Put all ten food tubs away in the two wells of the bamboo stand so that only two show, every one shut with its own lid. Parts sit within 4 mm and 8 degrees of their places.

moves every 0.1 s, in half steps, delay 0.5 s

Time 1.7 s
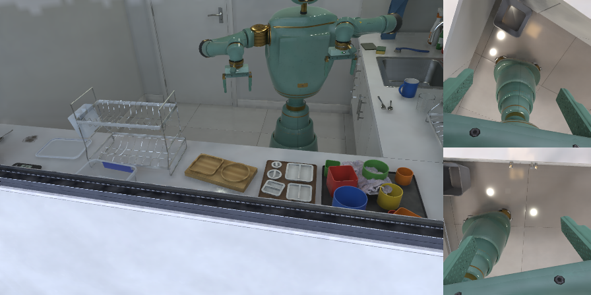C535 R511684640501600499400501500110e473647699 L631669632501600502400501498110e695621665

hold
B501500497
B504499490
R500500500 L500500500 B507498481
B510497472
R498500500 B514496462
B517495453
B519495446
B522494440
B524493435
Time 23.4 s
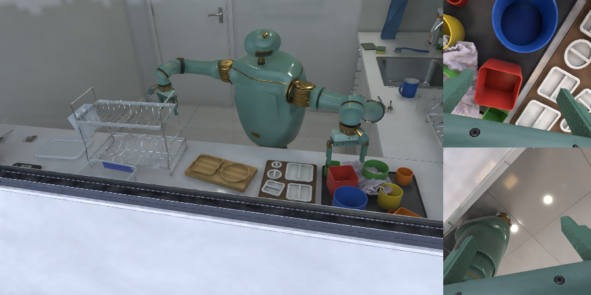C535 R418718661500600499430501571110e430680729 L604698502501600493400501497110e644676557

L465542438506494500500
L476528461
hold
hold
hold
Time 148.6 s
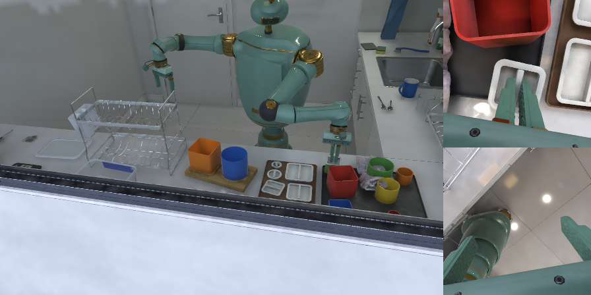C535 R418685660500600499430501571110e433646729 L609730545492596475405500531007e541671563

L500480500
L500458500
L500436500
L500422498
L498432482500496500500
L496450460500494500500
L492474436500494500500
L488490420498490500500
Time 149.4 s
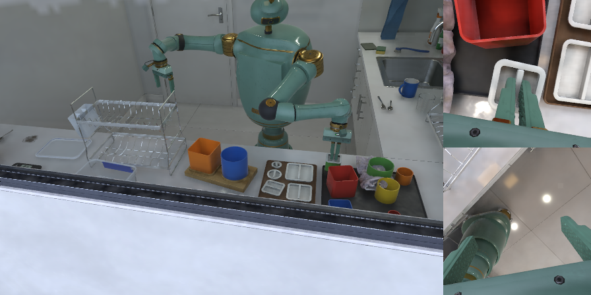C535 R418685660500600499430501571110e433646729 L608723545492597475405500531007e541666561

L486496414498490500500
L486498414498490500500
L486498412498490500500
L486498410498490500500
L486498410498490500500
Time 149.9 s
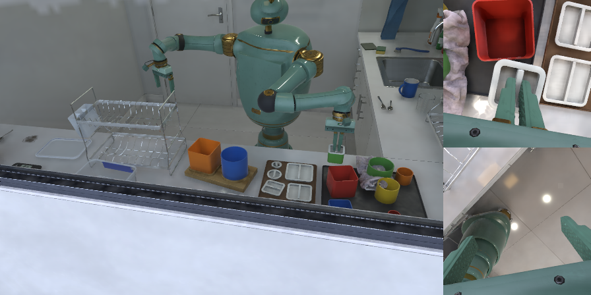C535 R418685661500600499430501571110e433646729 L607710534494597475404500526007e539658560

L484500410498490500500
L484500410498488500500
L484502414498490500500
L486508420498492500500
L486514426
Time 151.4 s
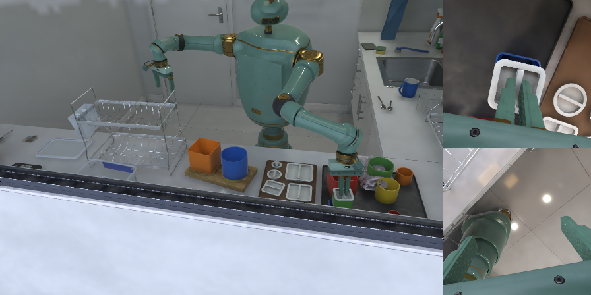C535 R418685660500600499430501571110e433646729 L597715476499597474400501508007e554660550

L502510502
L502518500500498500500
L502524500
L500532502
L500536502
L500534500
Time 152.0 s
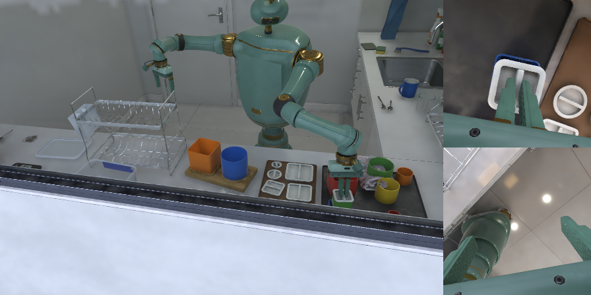C535 R418685660500600499430501571110e433646729 L597716476499596474400501508007e554660550

L502528500
L502522500
L500514502
hold
hold
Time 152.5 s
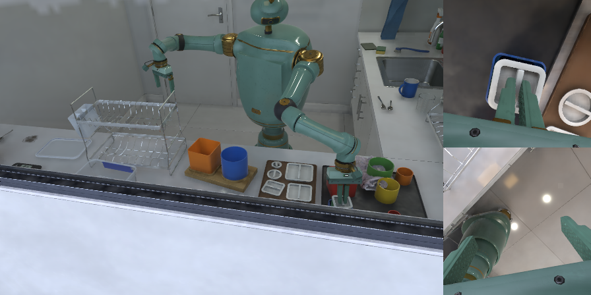C535 R418685660500600499430501571110e433646729 L597725476499596474400501507007e555666550

hold
L502504500
L502508500
L500514502
L498516502
L500514502
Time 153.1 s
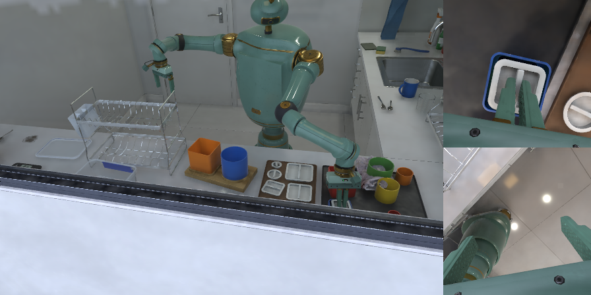C535 R418685660500600499430501571110e433646729 L598729476499596474400501507007e556668551

L502510500
L502506500502500502500
L500504502
L500502502500502500500
hold
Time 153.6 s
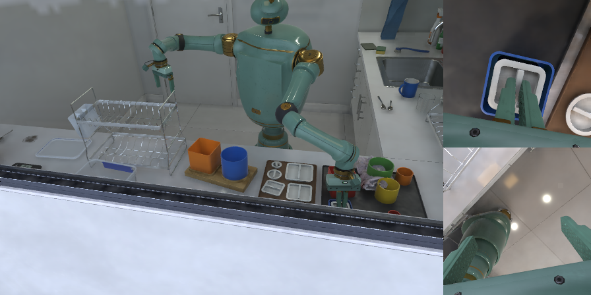C535 R418685660500600499430501571110e433646729 L597732476499596474400501507007e557670551

L500500500
hold
hold
L500500500500500500514
L500500500500500500509
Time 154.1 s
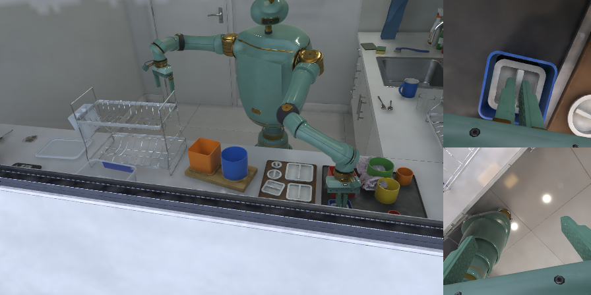C535 R418685660500600499430501571110e433646729 L597734476498597474400500508007e558671551

hold
L502498502
hold
hold
hold
hold
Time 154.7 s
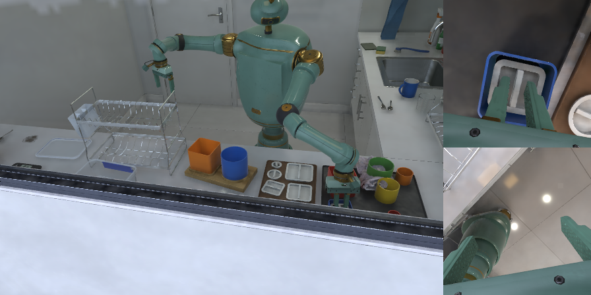C535 R418685660500600499430501571110e433646729 L597734476498597474400500508021e558671551

hold
L500492500
L498482500
L500474502
L500470502
L500474500
L502480500
L502484500
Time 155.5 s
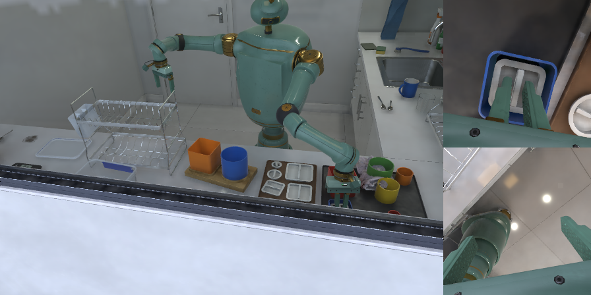C535 R418685660500600499430501571110e433646729 L597733476498597474400500508016e557671551

L500490500
L500494500
hold
hold
hold
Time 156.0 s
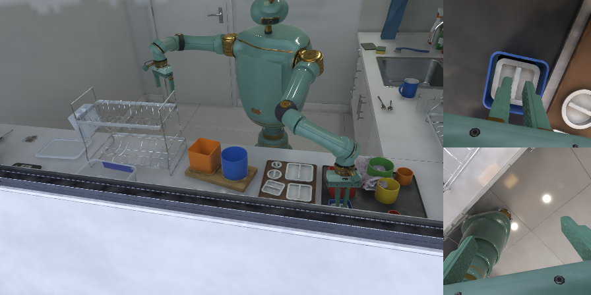C535 R418685660500600499430501571110e433646729 L597727476498597474400501508016e556667550

L500482502500498500504
L494466506500496500500
L472474522504484502497
L452492540508472502500
L440504550510466502500
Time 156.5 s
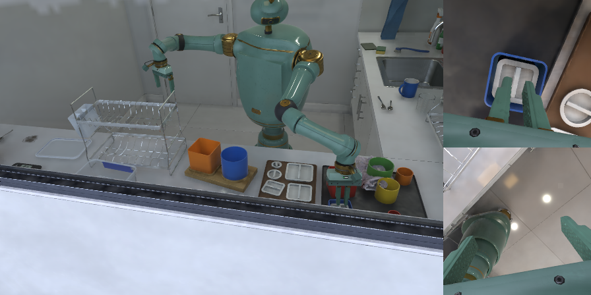C535 R418685660500600499430501571110e433646729 L597725476498597474400500508016e556666550

L440504550510466502500
L440504552510466502500
L440504552510464502500
L438504552510464502500
L438504552510466502500
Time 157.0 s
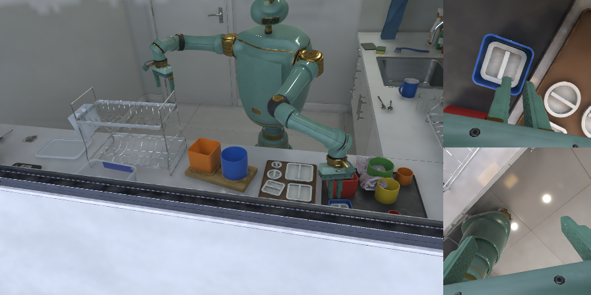C535 R418685661500600499430501571110e433646729 L590721482501597478400499493017e549662554

L438504552510466502500
L440504552510466504500
L442512554510466504500
L442524554508466504500
L444534552506464506500e476482536
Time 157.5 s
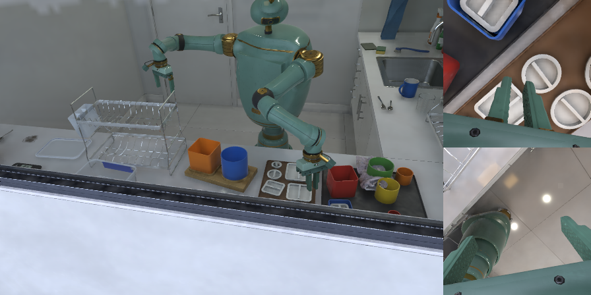C535 R418685660500600499430501571110e433646729 L573722496505599487408499461017e535659566

L450538548506464506500e484446518
L452538546506466504500e492432506
L452534544504470504500e496442506
L460530538504476504500e498462506
L468524530504480504500e500478502
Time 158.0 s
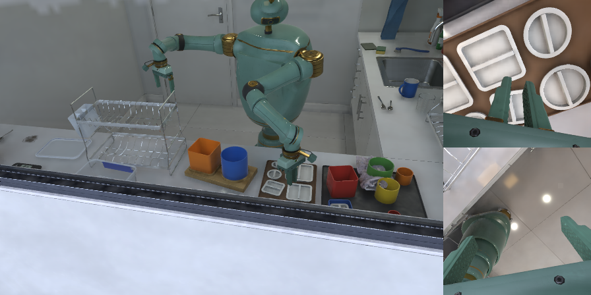C535 R418686661500600499430501571110e433646729 L557726511504600496426500433017e525656578

L478516520502486504500e500486502
L486510514500490502500e500490502
Le500496500
hold
hold
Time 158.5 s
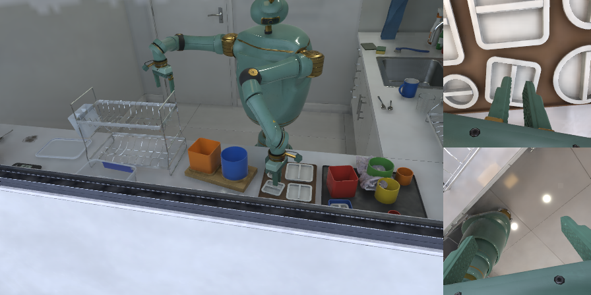C535 R418685661500600499430501571110e433646729 L544736522501600501448501415017e523643581

hold
hold
L502506502
L504514502
L504522500
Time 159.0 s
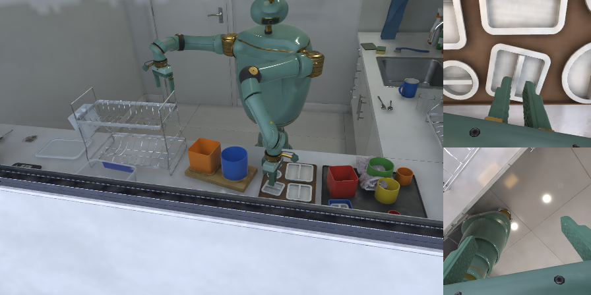C535 R418686661500600499430501571110e433646729 L541738525499600501453501412017e523641581

L504526502
L504522502
L502514502
L500510500
L500506500
L502504500
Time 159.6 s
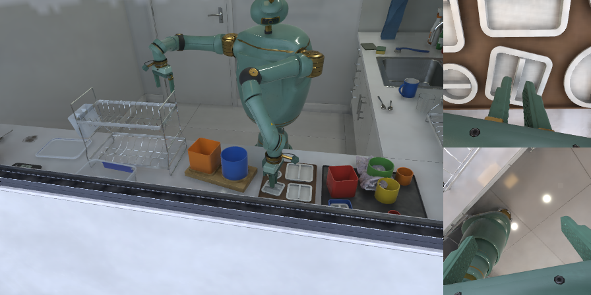C535 R418685661500600499430501571110e433646729 L542741525499600501453501412017e523643581

L502502500
hold
hold
hold
L500500502502500500483
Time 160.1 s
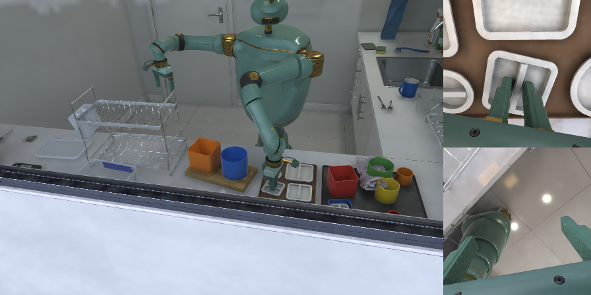C535 R418685660500600499430501571110e433646729 L542745525499600501453501412017e523646580

hold
hold
hold
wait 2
L502480500
L504458500500502500500
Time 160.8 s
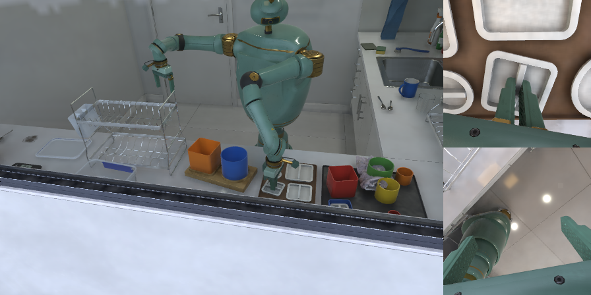C535 R418686661500600499430501571110e433646729 L542746525499600502453501412007e523646580

L510448490500508500500
L520450478500516500500
L534462464500524500500
L542478456500530500500
L544484452500532500500
L542482452500534500500
L540482454500534500500
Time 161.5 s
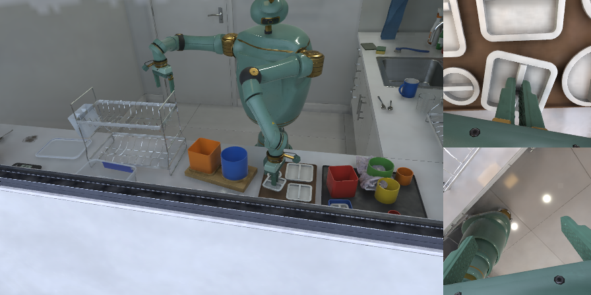C535 R418686661500600499430501571110e433646729 L544737524499600501449501414007e523642580

L540484454498532500500
L540488456498532500500e532498460
L540486454500534500500
L540486454500534500500
L544486456500532500500
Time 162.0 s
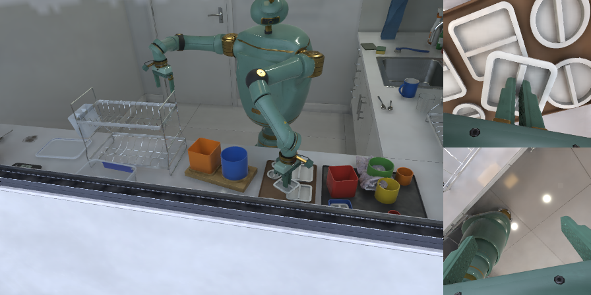C535 R418685660500600499430501571110e433646729 L555731511500600502426501433007e529640571

L550486456498532500500
L556488454498532500500
L568492452500532500500
L578498452500530500500
L580500452498528500500
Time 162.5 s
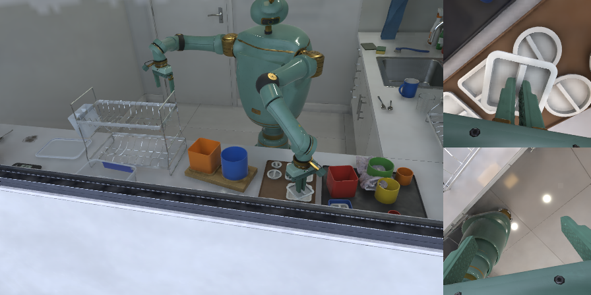C535 R418685660500600499430501571110e433646729 L567727497500600502408501462007e540641558

L572500454498526500500
L560500462498524500500
L550500470498520500500
L532500480498512500500
L520500488500506500500
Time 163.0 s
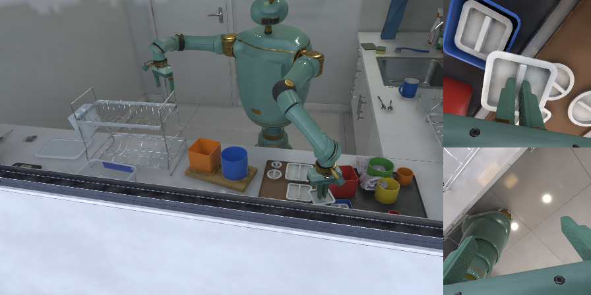C535 R418685660500600499430501571110e433646729 L584726486501600502401501488007e553644549

L510498496500504500500
hold
L500498500
hold
hold
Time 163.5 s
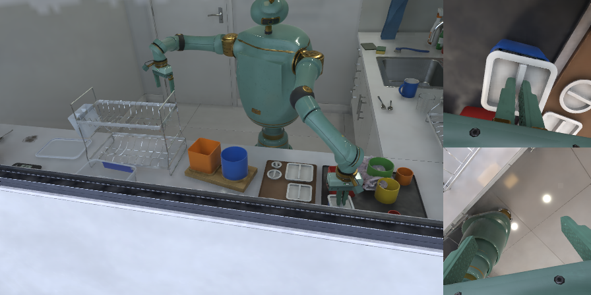C535 R418685660500600499430501571110e433646729 L598726477501600502400501507007e570649541

L500504500
L498508500
L498510500
L500510500
L500510500
L500508500
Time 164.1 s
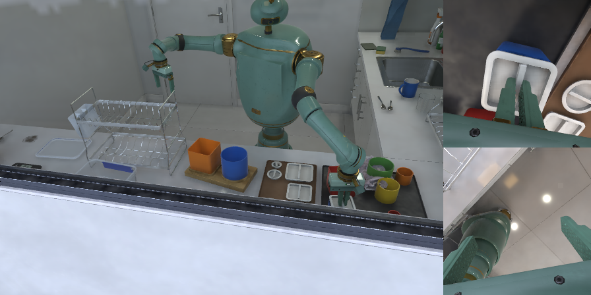C535 R418685660500600499430501571110e433646729 L598726477501600501400501507007e570649541

L500508502
L500508502e506498498
L500506500e506498498
L502504500
L500504500
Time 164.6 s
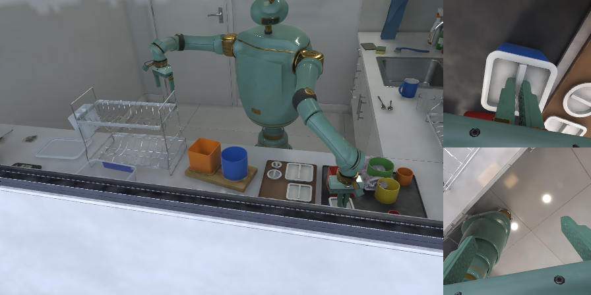C535 R418685660500600499430501571110e433646729 L598729476501600501400501507007e571651541

hold
hold
hold
hold
L500506500
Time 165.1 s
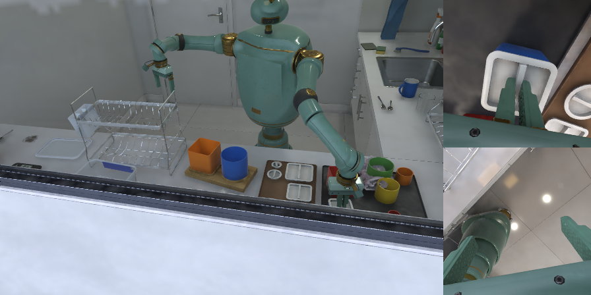C535 R418686661500600499430501571110e433646729 L598730477501600501400501507007e572651541

L500508500
L500510500
L500512500
L500514500
L500516500
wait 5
